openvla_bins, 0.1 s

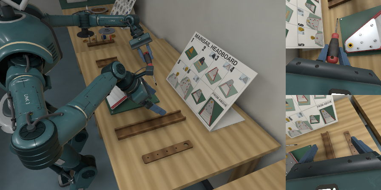R 52 23 781, 68 44 59, 25 61 -75, 110. L 27 -191 1116, 39 91 15, -91 35 23, 33. Base. Camera 1541, 0 -77 -63

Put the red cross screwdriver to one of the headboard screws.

128 128 128 128 128 128 255 120 125 113 151 145 128 1 128 128 128
